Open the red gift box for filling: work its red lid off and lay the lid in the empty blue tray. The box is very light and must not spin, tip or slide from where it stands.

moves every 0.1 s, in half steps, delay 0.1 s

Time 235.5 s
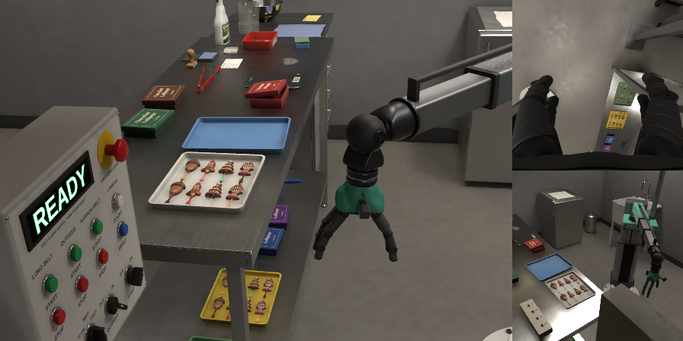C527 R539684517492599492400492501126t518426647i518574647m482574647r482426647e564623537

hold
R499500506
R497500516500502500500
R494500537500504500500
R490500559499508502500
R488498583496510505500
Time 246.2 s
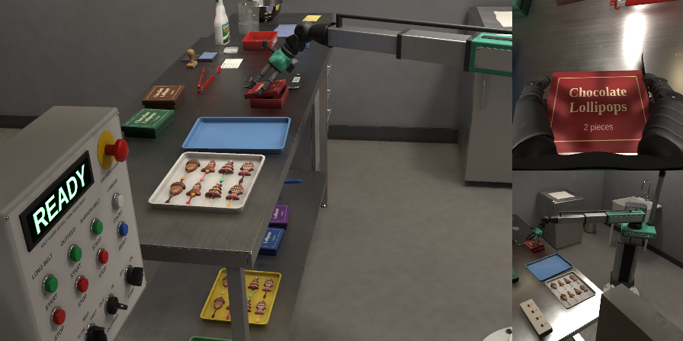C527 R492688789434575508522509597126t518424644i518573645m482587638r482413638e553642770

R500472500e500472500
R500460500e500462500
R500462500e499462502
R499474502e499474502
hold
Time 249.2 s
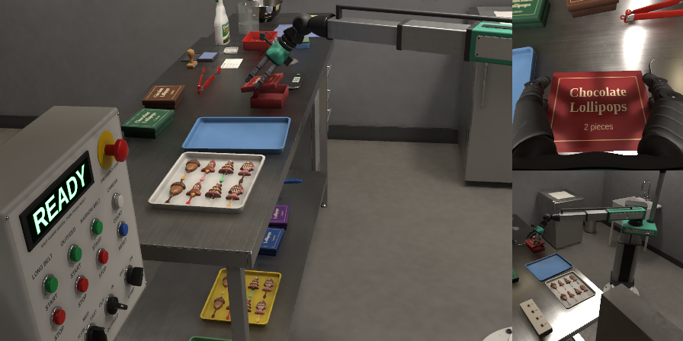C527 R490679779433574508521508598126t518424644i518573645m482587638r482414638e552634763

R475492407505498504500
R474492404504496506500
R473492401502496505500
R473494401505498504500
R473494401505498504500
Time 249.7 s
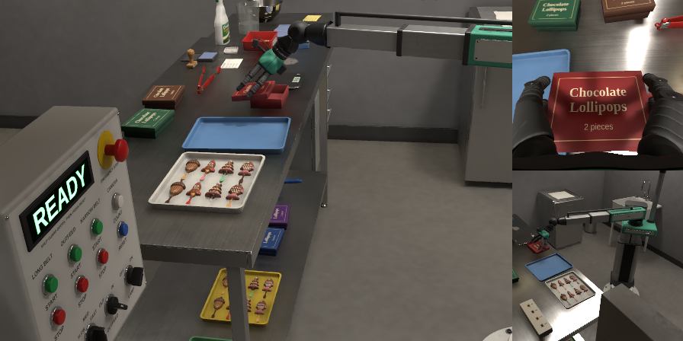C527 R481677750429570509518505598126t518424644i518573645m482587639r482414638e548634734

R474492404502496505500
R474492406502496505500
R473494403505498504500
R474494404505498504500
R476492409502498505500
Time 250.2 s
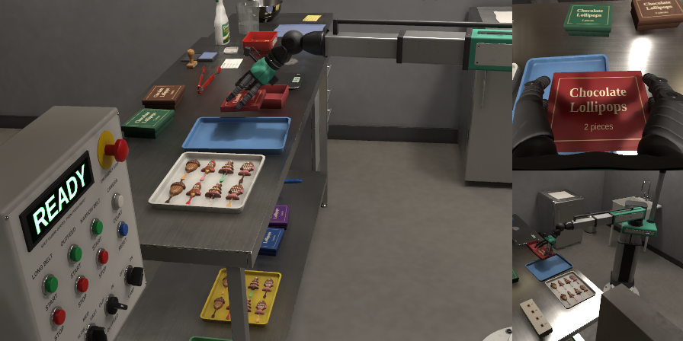C527 R475675726427567510516502599126t518424644i518573645m482587639r482414638e544634715

R479494422502498505500
R482496439503498504500
R488496459
R494498475500498500500
hold
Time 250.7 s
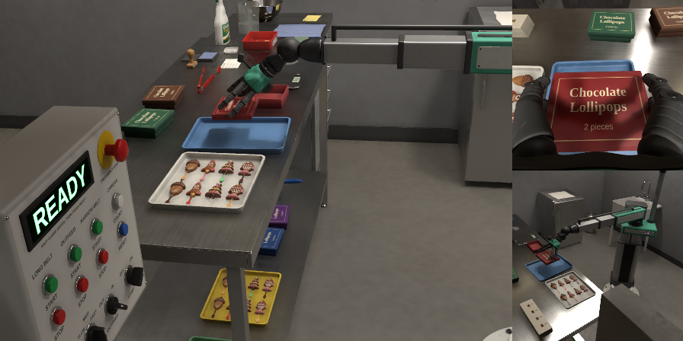C527 R470674709425565510514501599126t518424644i518573645m482587639r482414639e540634697

R499500497
hold
hold
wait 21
R502506501e502508501
R502520501e502522501
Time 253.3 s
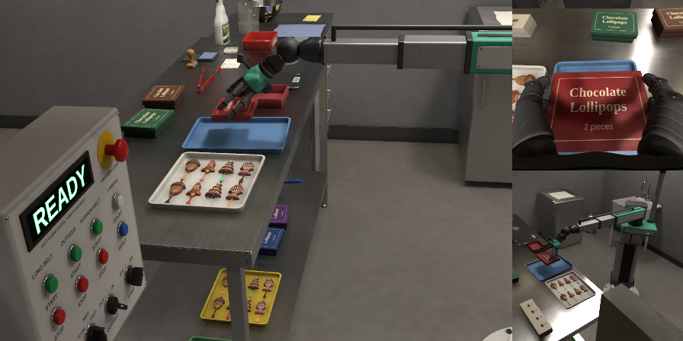C527 R470674708425565510514501599126t518424644i518573645m482587639r482414639e540634697

R500536500e500534500
R498550499e496542500
R500556500e494544499
R500554500e496544500
R500550500e497542501
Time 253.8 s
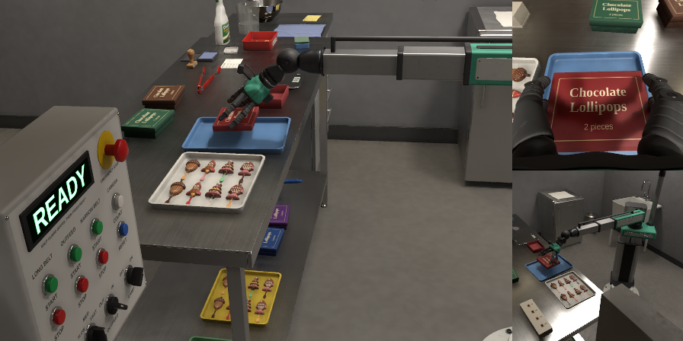C527 R470685708426566510514501599126t518424644i518573645m482587639r482414639e540645697

R500550500e500542500
R500544500e502542501
R500530500e506538501
R500514500e504518500
hold
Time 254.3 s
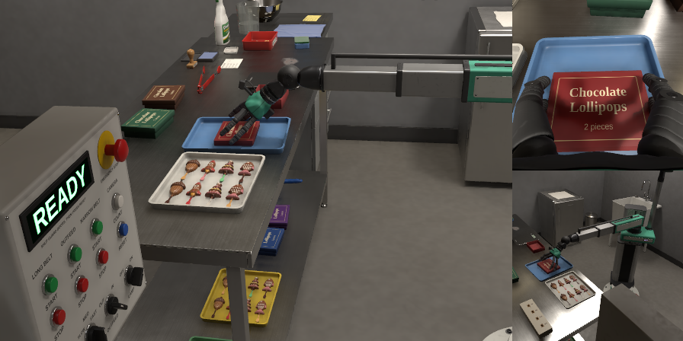C527 R470695708424565510514500599126t518424644i518573645m482587638r482413638e541655697

hold
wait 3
R499500502499500502500
R499498502t500497498i500503498m500491504r500509504
Rt500489494i500513494m500499500r500500501
R500498500499500502500t500483489i500520489m500507495r500493495
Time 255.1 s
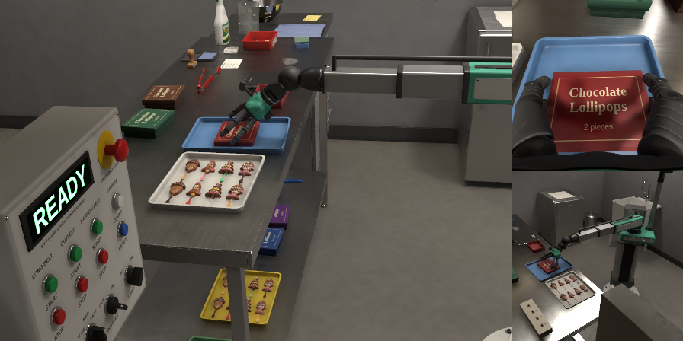C527 R470695708424564510514500599126t518422643i518575644m482587638r482413638e541655696

R503494499500500504500t500485490i500519490m500509495r500491495
R507488499500500509500i500512493m500509495r500492494
R519476498501500516500m500504497r500496497
R532466497501500521500m500501499
R546460495502500523500
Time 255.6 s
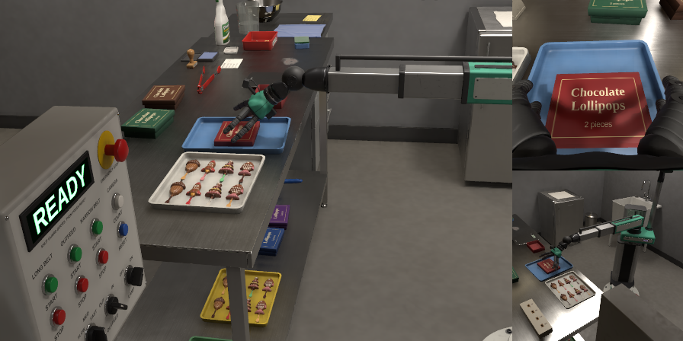C527 R472691708419558511513500599126t518405632i518596633m482596633r482405633e549655696

R556462493503500521500
R564472490503500517500
R567482489502500510500
R564492490500500504500
R557496491499500502500
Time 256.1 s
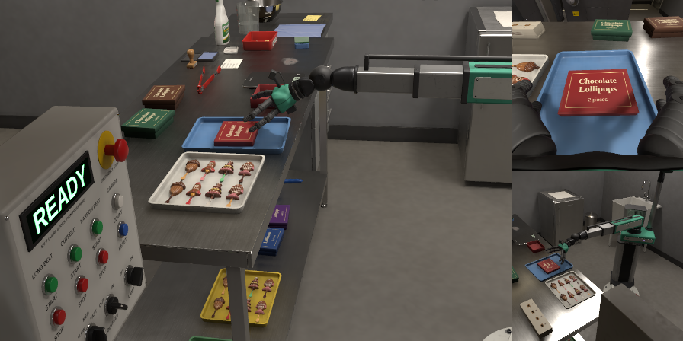C527 R487683706412545512514500599126t518405632i518596633m482596632r482405633e566655693

R542500495
R526500497
R512500499
hold
hold
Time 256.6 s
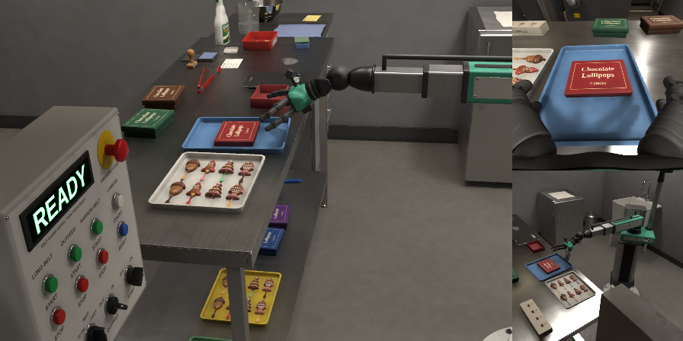C527 R497682705411544512513501599126t518405632i518596633m482596632r482405633e576655691

hold
hold
hold
hold
hold
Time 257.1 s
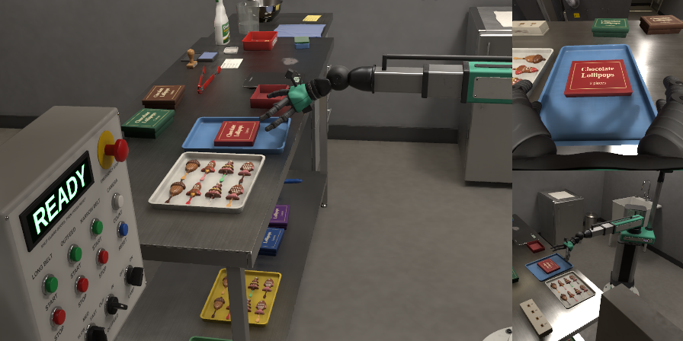C527 R497683705411544512514501599126t518405632i518596633m482596632r482405633e576655691

hold
hold
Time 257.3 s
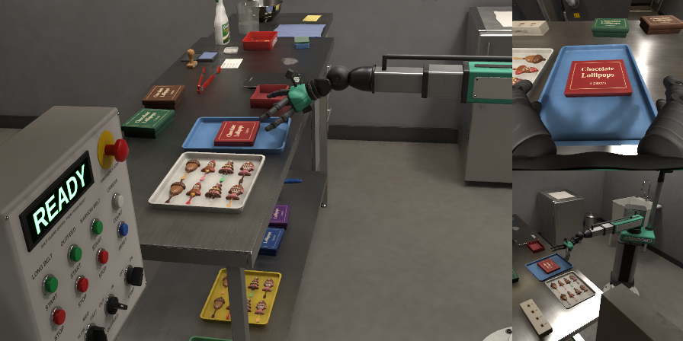C527 R497683705411544512514501599126t518405632i518596633m482596632r482405633e576655691

hold
hold
hold
hold
hold
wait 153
done
